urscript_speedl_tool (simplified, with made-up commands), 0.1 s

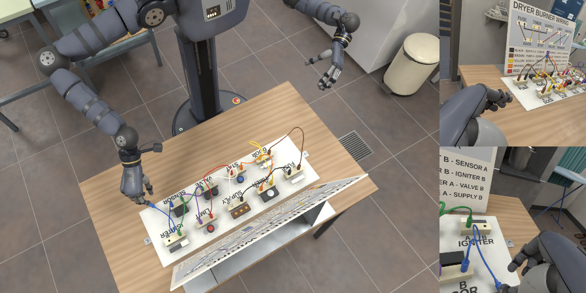R -281 1051 361, 22 97 -13, -17 -9 -98, 9, tips 15 29 125, 15 64 126, 7 44 74, -10 40 66, -22 39 60. L 310 990 811, -76 59 -27, -27 9 96, 96, tips 15 12 123, 21 -106 124, 4 -106 125, -13 -107 122, -28 -104 102. Camera 1131, -4 89 46, 100 4 0

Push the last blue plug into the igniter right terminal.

right: speedl(in_tool([-0.002, 0.009, 0.021, 0.06, -0.52, -0.26]), a=5)
right: rq_move(232)
right: set_thumb([0.000, 0.000, 0.000])
right: set_index([0.000, 0.000, 0.000])
right: set_middle([0.000, 0.000, 0.000])
right: set_ring([0.000, 0.000, 0.000])
right: set_little([0.000, 0.000, 0.000])
left: speedl(in_tool([0.000, 0.000, 0.000, 0.00, 0.00, 0.00]), a=5)
left: rq_move(0)
left: set_thumb([0.000, 0.000, 0.000])
left: set_index([0.000, 0.000, 0.000])
left: set_middle([0.000, 0.000, 0.000])
left: set_ring([0.000, 0.000, 0.000])
left: set_little([0.000, 0.000, 0.000])
